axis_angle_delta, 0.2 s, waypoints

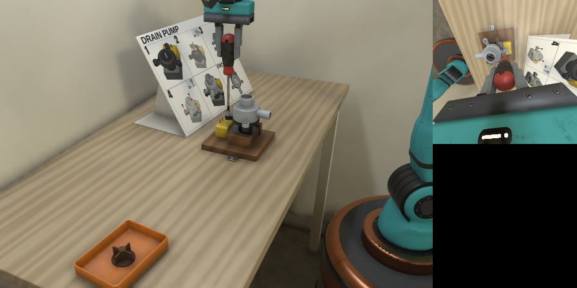R 612 60 250, 0 0 -100, 98 -20 0, 32. Camera 508 1040 526, 12 -87 -48, -99 -13 0

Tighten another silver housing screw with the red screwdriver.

position: 0.3 -0.1 0.1; rotation: 0.00 0.00 -1.00 33.0; gripper: 2.2
